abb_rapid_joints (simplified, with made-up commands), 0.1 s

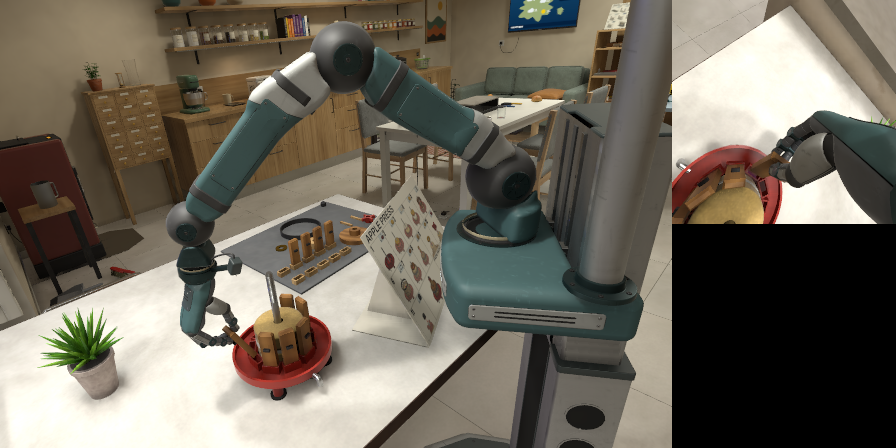R joints -22 44 92 39 -33, 547 194 166, -27 -46 -84, 51 67 -53, 8, tips 15 35 124, 24 57 126, 7 59 126. Torso joints 728. Base. Camera 153 719 656, 26 -87 -42, -96 -25 -9
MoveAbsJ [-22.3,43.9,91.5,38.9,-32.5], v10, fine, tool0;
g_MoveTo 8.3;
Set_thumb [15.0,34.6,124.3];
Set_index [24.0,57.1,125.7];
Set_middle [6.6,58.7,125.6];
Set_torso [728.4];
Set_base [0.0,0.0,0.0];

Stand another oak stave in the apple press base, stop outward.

MoveAbsJ [-22.2,44.5,91.9,38.1,-32.6], v80, fine, tool0;
g_MoveTo 0.0;
Set_thumb [17.0,42.6,122.3];
Set_index [22.8,51.4,123.7];
Set_middle [6.3,54.4,123.9];
